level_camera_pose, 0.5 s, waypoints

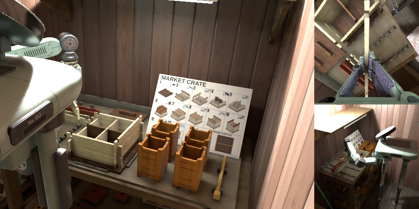R -337 476 1062, 0 100 -1, -89 0 -46, 8. Base. Camera 663, 2 41 91, 100 -6 0
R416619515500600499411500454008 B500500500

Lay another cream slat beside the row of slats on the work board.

R404623529500600500446500416000
